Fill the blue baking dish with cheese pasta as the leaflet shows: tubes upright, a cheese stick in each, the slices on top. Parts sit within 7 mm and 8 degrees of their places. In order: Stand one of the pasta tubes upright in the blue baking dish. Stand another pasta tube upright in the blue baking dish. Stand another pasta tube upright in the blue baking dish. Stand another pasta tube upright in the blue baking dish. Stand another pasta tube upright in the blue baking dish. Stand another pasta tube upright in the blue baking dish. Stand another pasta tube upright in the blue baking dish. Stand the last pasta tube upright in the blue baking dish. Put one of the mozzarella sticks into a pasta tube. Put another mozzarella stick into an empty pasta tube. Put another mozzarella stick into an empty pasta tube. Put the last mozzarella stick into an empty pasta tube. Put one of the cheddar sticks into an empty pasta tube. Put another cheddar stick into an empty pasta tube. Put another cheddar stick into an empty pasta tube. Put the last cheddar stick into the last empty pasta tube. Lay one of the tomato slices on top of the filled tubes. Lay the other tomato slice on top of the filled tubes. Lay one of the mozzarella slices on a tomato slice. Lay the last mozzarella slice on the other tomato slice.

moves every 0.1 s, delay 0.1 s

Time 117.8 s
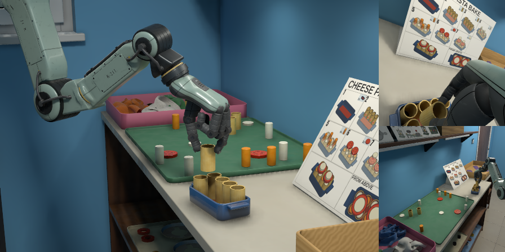C513 R508587576497600502595504470015t520532649i520579650m508554576r487551567e415568624

R501507489
R500507495
R500507499
hold
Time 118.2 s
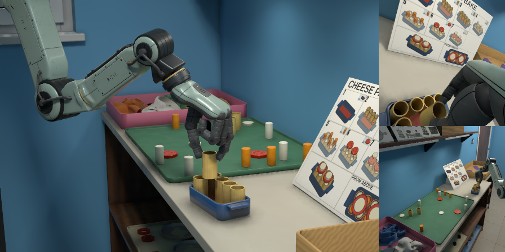C513 R508590572497600502595504468015t520532649i520579650m508554576r487551567e416568622

hold
R501500500
hold
R500500500
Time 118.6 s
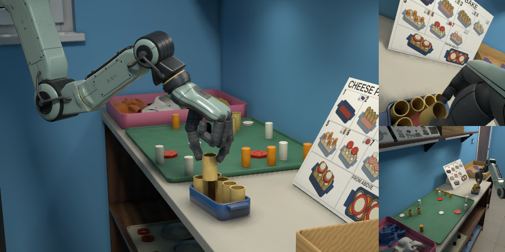C513 R508590572497600502595503468015t520532649i520579650m508554576r487551567e416568623

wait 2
R499502500
R499504500500501500500
R499505500
R499505500501501499500
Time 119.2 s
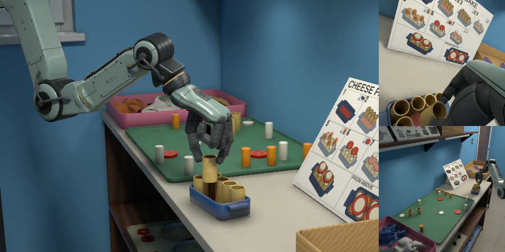C513 R508592572497600502594503467015t520532649i520579650m508554576r487551567e416568623

R499505500
R499505500500501500500
R500505500
R501505500
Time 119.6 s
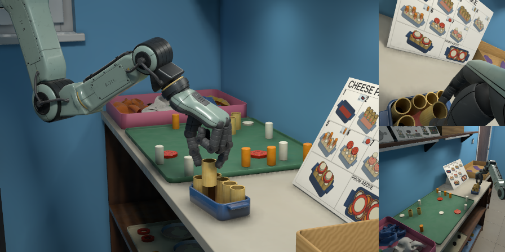C513 R508594572498600502594503465015t520532649i520579650m508554576r487551567e414568624

R501505501
R500505501
R500505500
R501505499
